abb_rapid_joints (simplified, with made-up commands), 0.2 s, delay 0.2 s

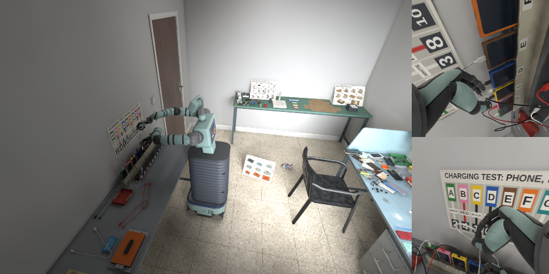R joints 105 15 -60 68 67 -65 116, 590 216 1173, 13 71 -69, 99 -4 14, 0, tips 15 32 90, 17 44 92, 5 37 55. L joints 92 36 -88 87 87 -141 101, 590 198 980, -1 87 -48, -100 -1 0, 26, tips 12 -20 104, 18 -58 105, 3 -60 105. Torso joints 236. Base. Camera -368 1616 2147, 19 -81 -55, -97 -22 -1
T_ROB_R: MoveAbsJ [104.5,15.4,-60.0,68.1,67.4,-64.7,116.4], v10, fine, tool0;
T_ROB_R: g_MoveTo 0.0;
T_ROB_R: Set_thumb [14.8,31.8,90.4];
T_ROB_R: Set_index [16.7,43.5,91.5];
T_ROB_R: Set_middle [5.4,36.8,54.6];
T_ROB_L: MoveAbsJ [92.1,35.8,-88.2,87.0,86.9,-140.6,100.7], v10, fine, tool0;
T_ROB_L: g_MoveTo 26.2;
T_ROB_L: Set_thumb [12.0,-20.5,104.3];
T_ROB_L: Set_index [17.7,-58.0,105.2];
T_ROB_L: Set_middle [3.1,-60.5,105.4];
Set_torso [235.8];
Set_base [0.0,0.0,0.0];

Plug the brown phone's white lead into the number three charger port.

T_ROB_R: g_MoveTo 0.5;
T_ROB_R: Set_thumb [15.7,35.8,88.8];
T_ROB_R: Set_index [17.0,40.1,89.6];
T_ROB_R: Set_middle [5.4,36.8,54.5];
T_ROB_L: g_MoveTo 27.7;
T_ROB_L: Set_thumb [12.2,-19.8,104.3];
T_ROB_L: Set_index [17.7,-58.6,105.2];
T_ROB_L: Set_middle [3.2,-60.1,105.3];
Set_base [-0.1,0.0,0.0];
